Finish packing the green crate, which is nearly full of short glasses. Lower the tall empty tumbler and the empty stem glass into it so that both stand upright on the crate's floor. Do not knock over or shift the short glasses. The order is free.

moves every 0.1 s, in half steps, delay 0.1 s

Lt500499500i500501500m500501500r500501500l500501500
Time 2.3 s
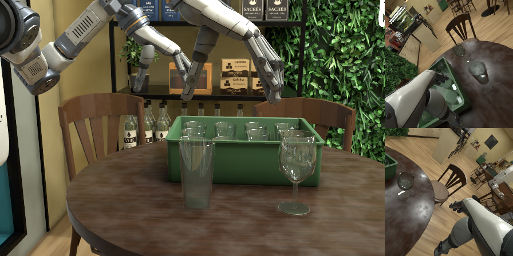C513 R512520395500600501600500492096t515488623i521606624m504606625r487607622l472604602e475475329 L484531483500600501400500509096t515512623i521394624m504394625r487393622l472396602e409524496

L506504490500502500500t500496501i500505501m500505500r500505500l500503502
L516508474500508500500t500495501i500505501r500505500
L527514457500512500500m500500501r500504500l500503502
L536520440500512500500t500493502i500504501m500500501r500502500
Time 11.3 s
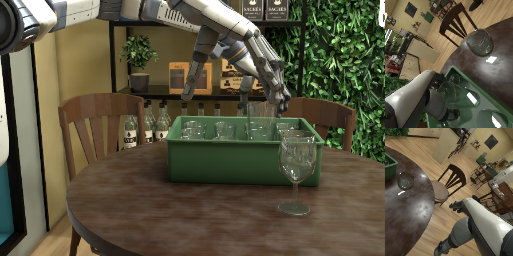C513 R512520395500600500600500492096t515488623i521606624m504606625r487607622l472604602e475475329 L542549495508597524406500533063t515492624i521414626m504413626r488419622l472418609e452483494

L500532500t501482499r500502500e511502494
L500522500
L500516500t501487499i500508499m500505499
L502508499t500495500i500503500m500502500r500500499
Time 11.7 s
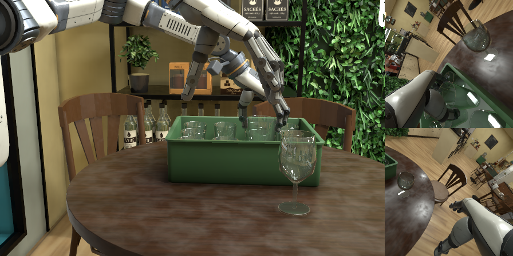C513 R512520395500600500600500492096t515488623i521606624m504606625r487607622l472604602e475475329 L542556495508597524406500533063t515492624i521414626m504413626r488420622l472418609e454483493

Lt499501500i500499500m500499500r500498500l500499500
L500502500t500502500i500496500m500496500r500496500l500497500
Lt500504500i500494500m500494500r500494500l500494500
Lt500511500i500489500m500489500r500484500l500486497
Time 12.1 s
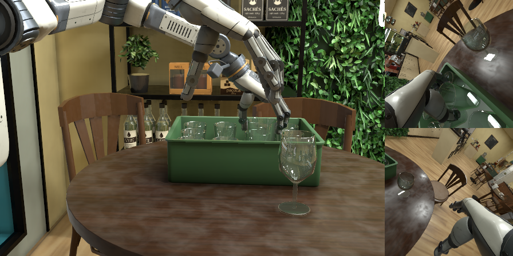C513 R512520395500600501600500492096t515488623i521606624m504606625r487607622l472604602e475475329 L542557495508597524406500533067t515495624i521413626m504412625r488418621l472416609e454484493

Lt500511500i500492500m500493500r500487500
Lt500506500r500491500
Lt500499500l500497499
Lt500498500
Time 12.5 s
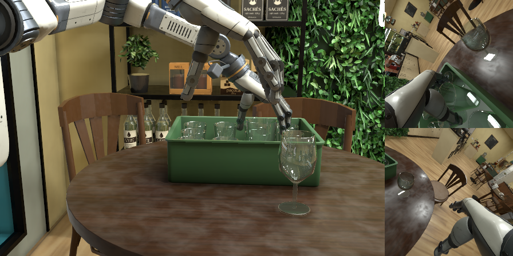C513 R512520395500600501600500492096t515488623i521606624m504606625r487607622l472604602e475475329 L542557495508597524406500533086t515504625i521403626m504403626r487402622l472402606e454484493

hold
hold
L498474501t500502500i500497500m500497500r500497500l500498499e494486501
L499446498e488476502
L500424491497494499500r500498500e484466499
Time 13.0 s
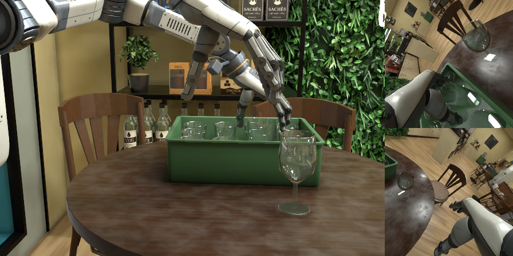C513 R512520395500600500600500492096t515488623i521606624m504606625r487607622l472604602e475475329 L542553495509597524406500533090t515505624i521401626m504401626r487401622l472401605e454483493

L501420481494486501500e488464495
L511438451491478500500
L517468421489474501500
L520488406489472501500
